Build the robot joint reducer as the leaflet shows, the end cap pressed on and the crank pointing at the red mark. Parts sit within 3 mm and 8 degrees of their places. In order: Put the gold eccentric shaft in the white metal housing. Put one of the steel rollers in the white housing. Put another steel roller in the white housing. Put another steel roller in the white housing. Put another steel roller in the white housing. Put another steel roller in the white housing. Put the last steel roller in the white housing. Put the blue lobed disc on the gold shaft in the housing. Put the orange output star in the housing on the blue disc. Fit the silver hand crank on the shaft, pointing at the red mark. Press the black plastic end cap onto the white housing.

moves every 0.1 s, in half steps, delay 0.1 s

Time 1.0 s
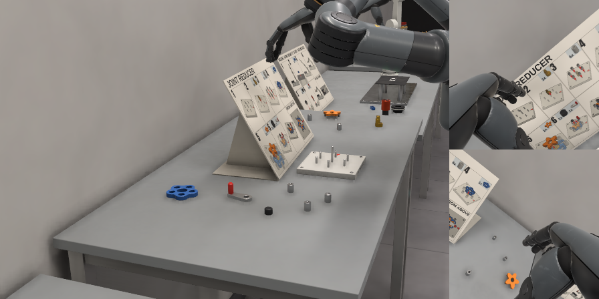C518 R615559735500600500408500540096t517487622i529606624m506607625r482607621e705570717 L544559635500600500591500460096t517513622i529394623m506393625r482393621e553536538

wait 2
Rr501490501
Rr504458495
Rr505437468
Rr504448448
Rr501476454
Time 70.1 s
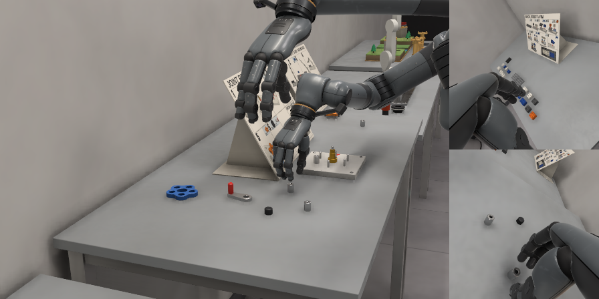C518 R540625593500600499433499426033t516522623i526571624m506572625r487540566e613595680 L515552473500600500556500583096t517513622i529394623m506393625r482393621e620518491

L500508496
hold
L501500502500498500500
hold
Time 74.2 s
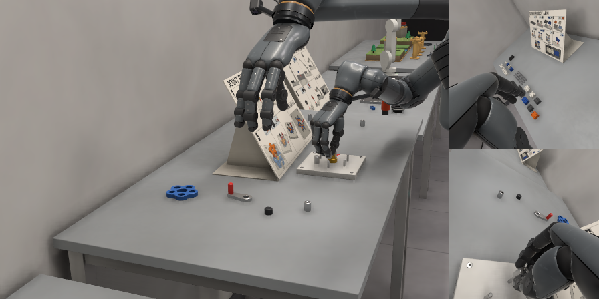C518 R568622623499600494422495437008t517534623i525559624m506557624r486543556e645602706 L515554471500600500553501585096t517513622i529394623m506393625r482393621e619518491

R501514502
R501512502
R500508500
hold
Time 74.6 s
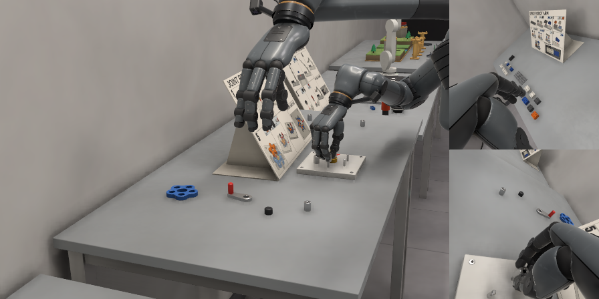C518 R568625624500600494422496437007t517534623i525559624m506557624r486543556e645602705 L515554471500600500553501585096t517513622i529394623m506393625r482393621e620518491

hold
hold
R500506500
R500514500
R502516499
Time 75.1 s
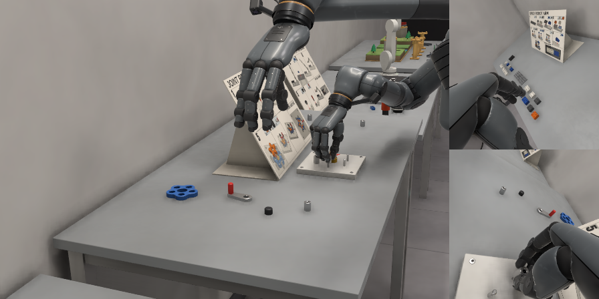C518 R568626624500600494422496437007t517534623i525559624m506557624r486543556e646602705 L515554471500600500553501585096t517513622i529394623m506393625r482393621e619518491

R503514501t500506498i500497499m500497499
R501510502t500502500i500499500m500499500
Rt500499500i500501500m500501500
Rt500498500i500501500
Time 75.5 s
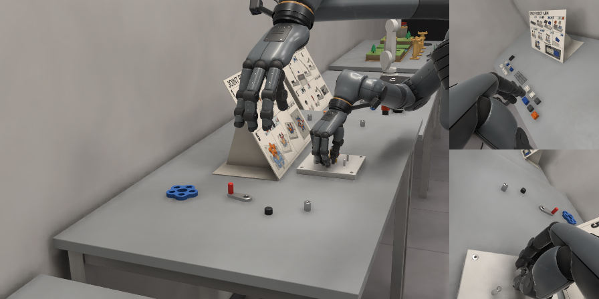C518 R568629624500600494422496437008t517534623i525560624m506557625r486543556e647603705 L515554471500600500553501585096t517513622i529394623m506393625r482393621e619518491

R500502500t500498500i500502500m500502500
Rt500498500i500502500m500502500
Rt500495500i501506500m500508500r500499502
Rt500495500m500509500r500499505
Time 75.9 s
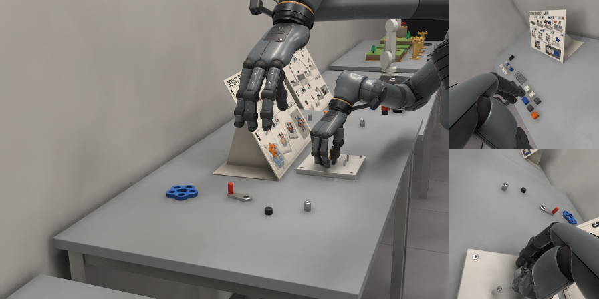C518 R568629624500600494422496437013t517531623i525562625m506560625r486543556e647603705 L515554471500600500553501585096t517513622i529394623m506393625r482393621e619518491

Rt500496500m500507500r500499506
Rr500499505
R500496500t500499500r500499505
R500486500r500499504
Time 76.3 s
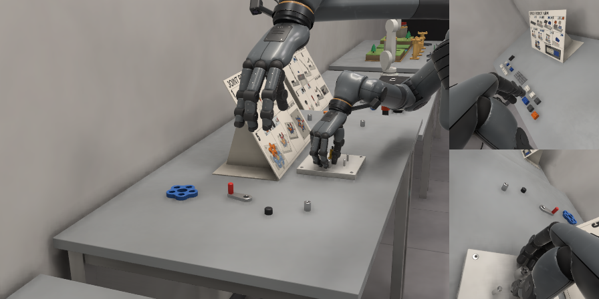C518 R568629623500600494422496437024t517527623i525567625m506568625r487541562e647603705 L515554471500600500553501585096t517513622i529394623m506393625r482393621e619518491

R498476497t500497500i500502500m500502500r500499503
R493470481t500495500i500504500m500504500
R487468459r500500501
R478474434m500502500
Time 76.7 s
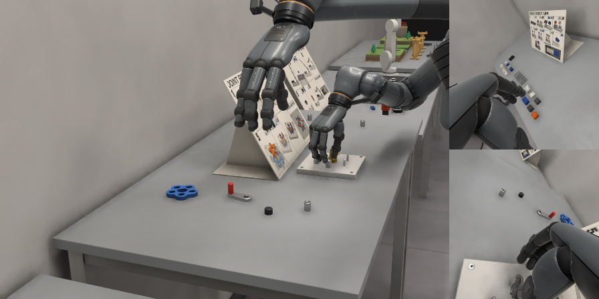C518 R567624621500600494422496437031t516523623i526570625m506571625r487540566e644603704 L515554472500600499553501585096t517513622i529394623m506393625r482393621e619518491

R472478417502500499500i500501500
R467484405
R467488401503500501500
R467490401
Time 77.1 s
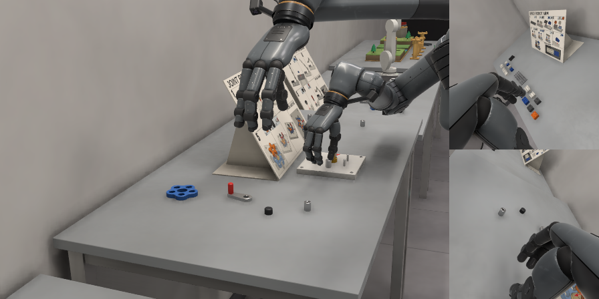C518 R560620602501600496422498437033t516522623i526571625m506572625r487540566e628602693 L515554471500600499553501585096t517513622i529394623m506393625r482393621e620518491

R468494398e435480425
R466498399501500502500e434460435
R466502404e442458432
R471508415501502502500e459474431
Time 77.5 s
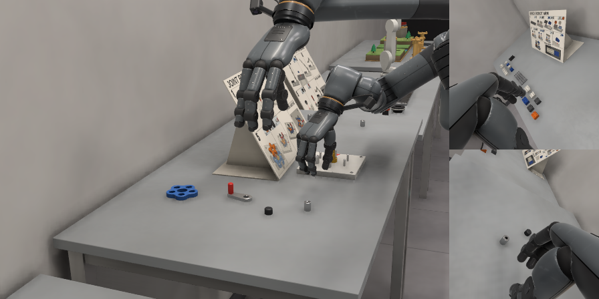C518 R553619581501600498422499437033t516522623i526572625m506572625r487540567e613597677 L515554471500600499553501585096t517513622i529394623m506393625r482393621e620518491

R475514426
R482518441
R486520460500500500500e486484469
R490520476e486478488
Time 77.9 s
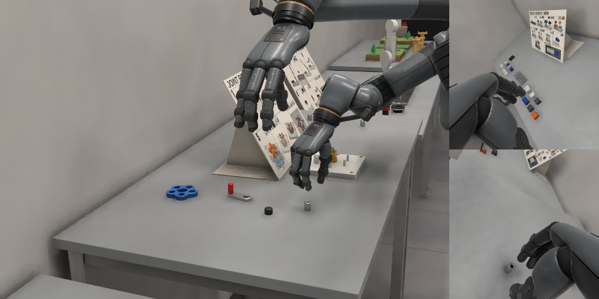C518 R549622566501600499422500438033t516522623i526572625m506572625r487540567e606593663 L515554471500600500553501585096t517513622i529394623m506393625r482393621e620519491

R494518490e493486500
Re498496504
R500502500
hold
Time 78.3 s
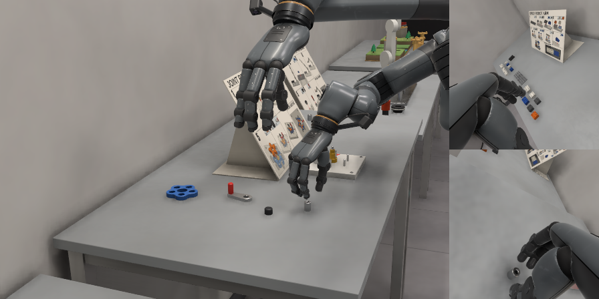C518 R548625563501600499422500438033t516522623i526572625m506572625r487540567e604589661 L515554471500600500553501585096t517513622i529394623m506393625r482393621e619519491

hold
R495510496e499496498
R490520492t500503500i500497500m500497500e495488496
R490526492t500505500i500495500m500495500e489480497
R491526493i500495500m500495500e488480500
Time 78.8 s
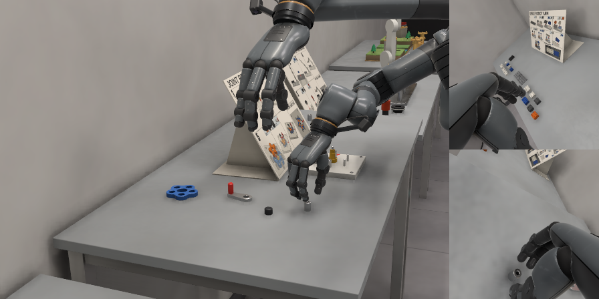C518 R547627562501600499422500438032t516522623i526571625m506571625r487540567e604588660 L515554472500600500553501585096t517513622i529394623m506393625r482393621e619518491

R495524499t500504500i500495500m500495500e492484502
R499520498t500504500i500495500m500495500e495488503
R500510500i500495500m500495500
Rt500503500i499495500m500494500
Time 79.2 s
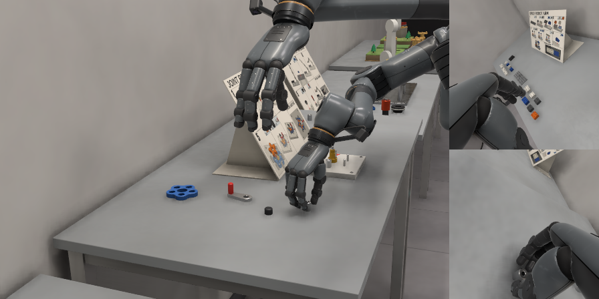C518 R545633561501600499422500438020t517528623i525565625m506565625r487540567e602585660 L515554471500600500553501585096t517513622i529394623m506393625r482393621e620518491

Rt500504500i499495500m500494500
Rt500504500i499494500m500494500
Rt500504500i499494500m500494500
Rt500499500m500499499
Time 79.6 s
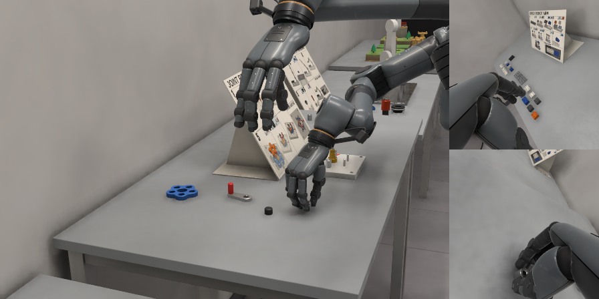C518 R545633561501600499422500438011t517531624i525558625m506558625r487540567e602584660 L515554471500600500553501585096t517513622i529394623m506393625r482393621e619518491

Rt501505498i500498498m500498498
Rt501511497i500497498m500496497r500500497
R501498502
R501488506i500496499r500500497
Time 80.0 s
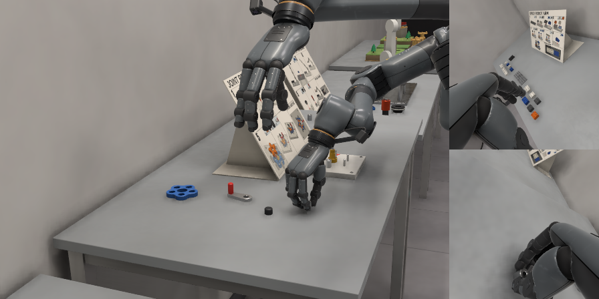C518 R545633561501600499422500438009t517532623i524557624m506557624r487541566e602585660 L515554471500600500553501585096t517513622i529394623m506393625r482393621e619518491

R503478512501502502500r500500497
R508476533501504502500r500500497
R514476555498506501500i500495498r500500497
R518478578497510499500t501509497i500494498r500500497
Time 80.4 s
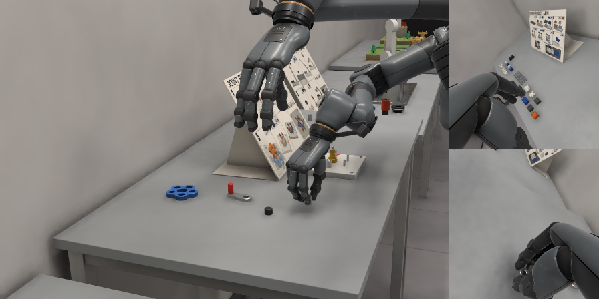C518 R546629565500600499421500439008t517533623i524557625m506557624r487541562e602584664 L515554471500600500553500585096t517513622i529394623m506393625r482393621e619518491

R522478592499512498500t501511497m500495498
R525480601500512500500t501512497i499494498m500494498r500501497e532500590
R527482605500512500500e540496592
R526484608500512500500t501512496e548496590
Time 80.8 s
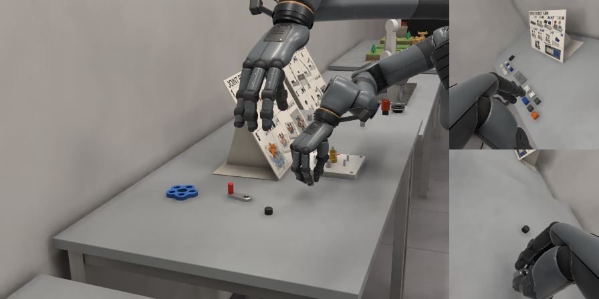C518 R551624584500600498416498446007t517533623i524557625m506557625r487541558e607585682 L515554472500600500553500585096t517513622i529394623m506393625r482393621e619519491

R526486608500512500500m500494497r500501499
R527490609500512500500
R527490609499512498500
R526492608499512498500
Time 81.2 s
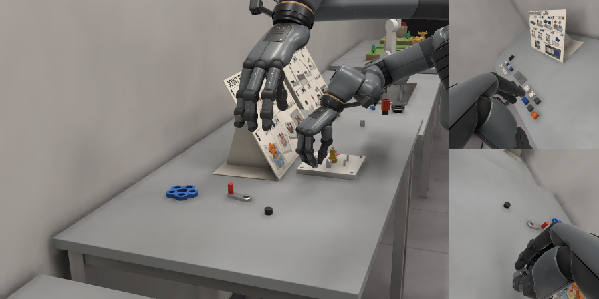C518 R556621607498600497412497453007t517533623i524557625m506556625r487542557e620585701 L515554471500600500553500585096t517513622i529394623m506393625r482393621e619519491

R525494606500512500500e577476568
R524496595500512500500
R521498583500510500500
R516504567502508499500
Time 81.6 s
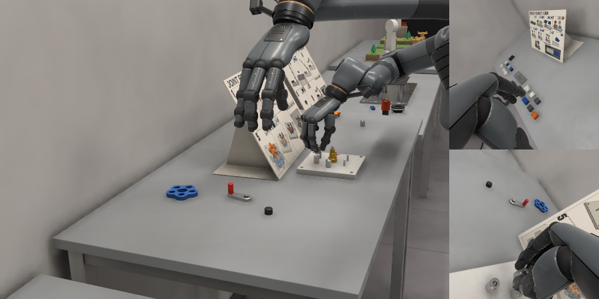C518 R562620629498600496408496462007t517533623i524557625m506556625r486542556e637581716 L515554472500600500553500585096t517513622i529394623m506393625r482393621e619519491

R513506553502506499500
R510508536
R506510522500502500500
hold
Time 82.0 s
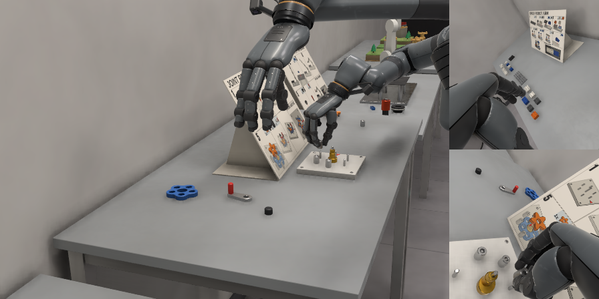C518 R565621641498600496406496466007t517533623i524557625m506556625r486542556e647578721 L515554472500600500553500585096t517513622i529394623m506393625r482393621e619519491

R499502503
hold
hold
R503508501499500498500
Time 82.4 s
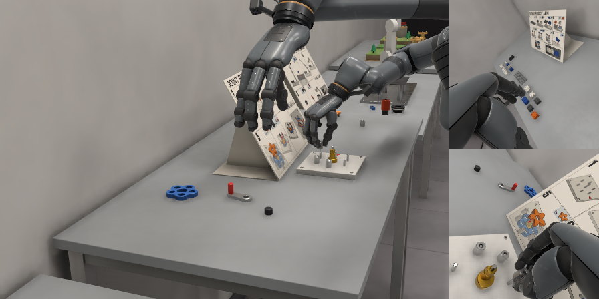C518 R565622642498600496406496466007t517533623i524557625m506556625r486542556e649578721 L515554471500600500553501585096t517513622i529394623m506393625r482393621e619519491

R504516502
R503516501
R500512500
R500508500
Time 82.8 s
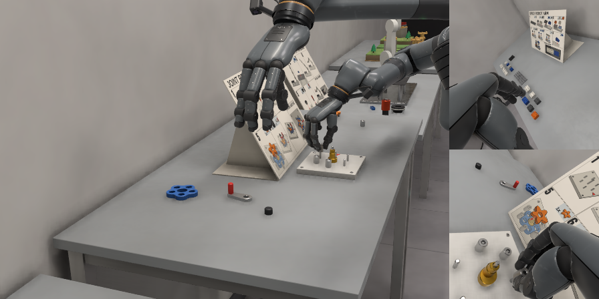C518 R565624642498600496406497466007t517533623i524557625m506556625r486542556e649579721 L515554471500600500553501585096t517513622i529394623m506393625r482393621e619519491

hold
hold
hold
R500508500
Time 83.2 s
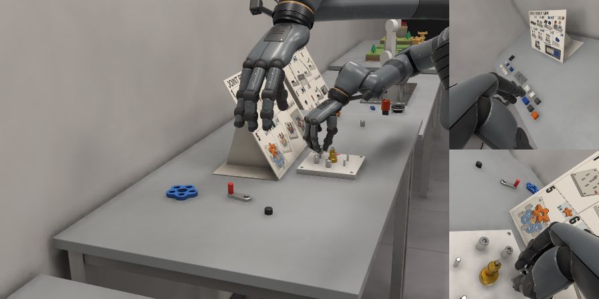C518 R565625642498600496406497466007t517533623i524557625m506556625r486542556e649580721 L515554471500600500553501585096t517513622i529394623m506393625r482393621e619519491

R500514500
R500516500
R500514500t500509497i500495498m500496498
R500510500t500503499i500498499m500499499
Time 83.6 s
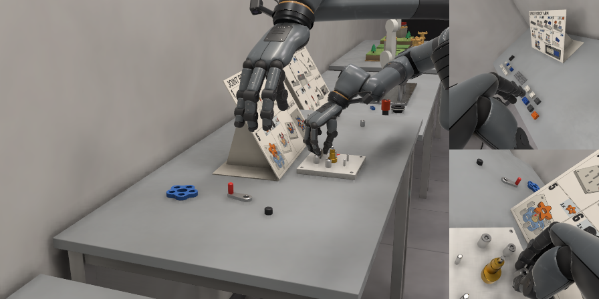C518 R565628642498600495406497466007t517533623i524557625m506556625r486542556e650581721 L515554471500600500553501585096t517513622i529394623m506393625r482393621e619519491

Rt500499500i500501500m500501500
Ri500502500m500501500
Rt500499500i500502500m500502500
Rt500498500i500502500m500502500
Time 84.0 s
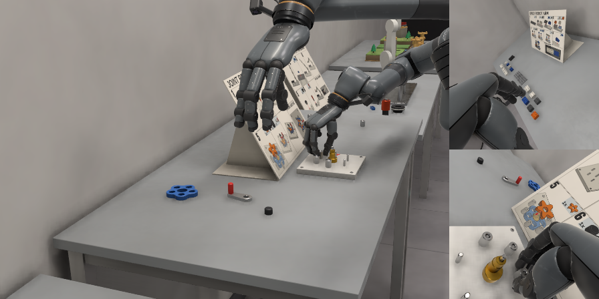C518 R565629642498600495406497466011t517531623i525559625m506558625r486542556e650582720 L515554471500600500553501585096t517513622i529394623m506393625r482393621e619519491

Rt500494500i501507500m500508500r500499502
Rt500493500i501508500m500509500r500499505
Rt500496500m500507500r500499505
Rt500499500r500499506
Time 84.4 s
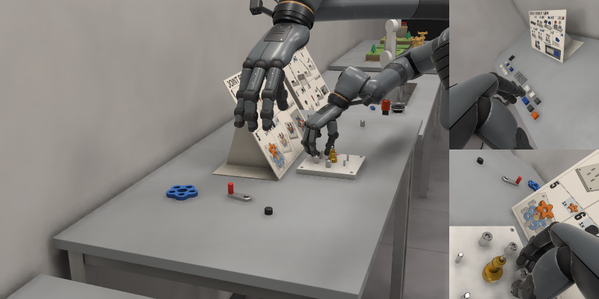C518 R565629642498600495406497466024t516525623i525566625m506566625r487541560e650582720 L515554471500600500553501585096t517513622i529394623m506393625r482393621e619519491

Rt500501500r500499505
R500488500r500499504
R499474503t500498500i500503500m500503500
R491464512500494500500t500496500i500504500m500504500r500500501
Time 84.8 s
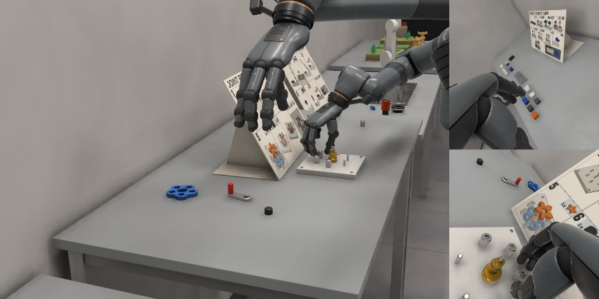C518 R565627642498600495406497466026t516526623i525568625m506568625r487540566e650581721 L515554471500600500553501585096t517513622i529394623m506393625r482393621e619519491

R485460525500486500500
R483466554500480500500r500500501
R487474580499476498500
R503480596499480498500e549424524
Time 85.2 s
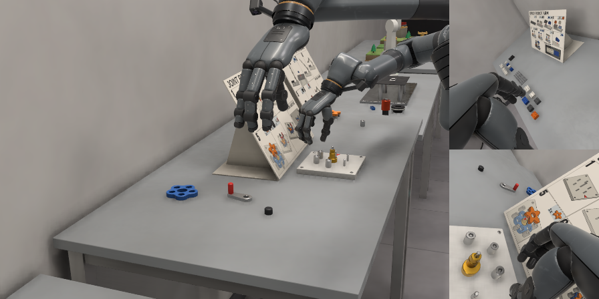C518 R562620651499600496410497456033t516522623i526571625m506572625r487540567e651573724 L515554471500600500553500585096t517513622i529394623m506393625r482393621e620519491

R520482602500486500500
R533484599502496499500
R539484598502504499500
R544484595502508499500
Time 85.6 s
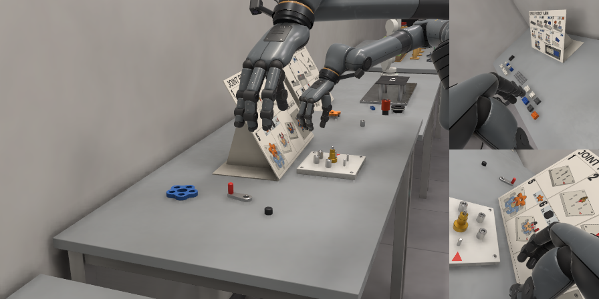C518 R567616673499600496414497450033t516522623i526571625m506572625r487540567e664558728 L515554472500600500553501585096t517513622i529394623m506393625r482393621e619518491

R545486596501512497500
R542486598501516497500
R537488599502520499500
R532492602502524499500
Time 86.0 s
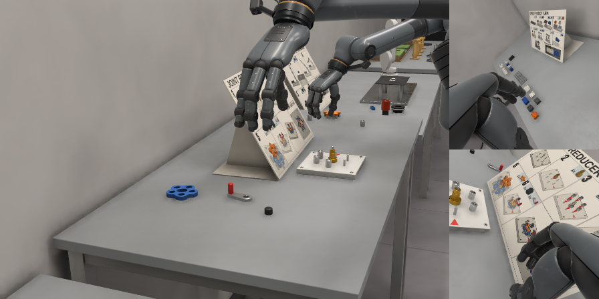C518 R576613694500600496409498459033t516522623i526571625m506572625r487540567e680544727 L515554471500600500553500585096t517513622i529394623m506393625r482393621e619518491

R522494601501526497500
R506500605501528497500
R490506606502528499500
R473516600502526499500
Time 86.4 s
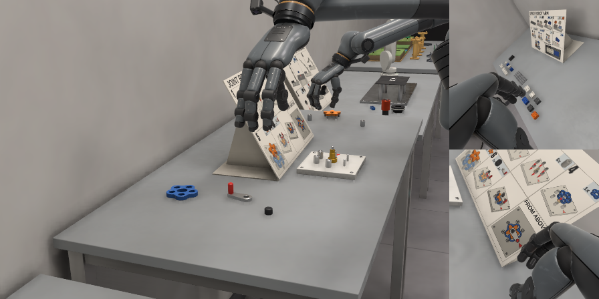C518 R579612716500600497403499478033t516522623i526571625m506572625r487540567e688537723 L515554471500600500553500585096t517513622i529394623m506393625r482393621e619518491

R457524593502524499500
R441528581502522499500e448550519
R432530570502518499500
R433530556503512501500
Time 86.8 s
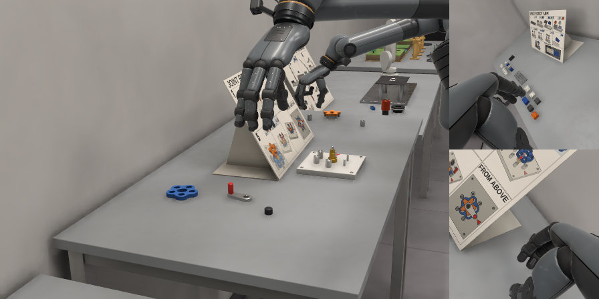C518 R569618736500600497400500495033t516522623i526571625m506572625r487540567e680545727 L515554472500600500553501585096t517513622i529394623m506393625r482393621e619518491

R438528541503508501500
R447522529
R457520521503502501500
R469514514503502501500
